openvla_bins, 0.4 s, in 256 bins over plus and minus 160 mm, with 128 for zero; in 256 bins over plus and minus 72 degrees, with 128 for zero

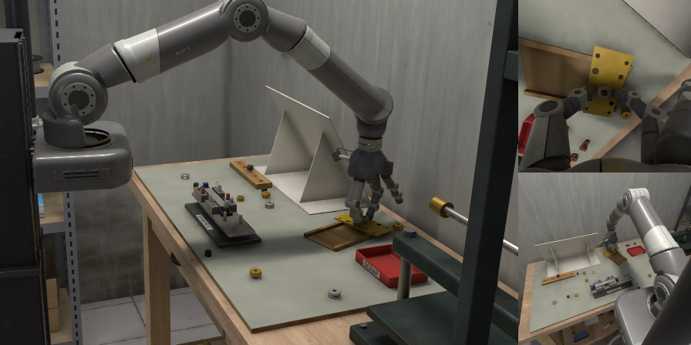R 266 105 1762, -3 95 32, 63 -24 74, 35, tips 0 -30 175, 30 125 157, 0 28 178, -30 125 157. Base. Camera 707, 3 -95 -32

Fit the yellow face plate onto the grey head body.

128 128 128 128 128 128 34 128 132 127 128 127 129 128 120 126 128 127 129 128 128 128
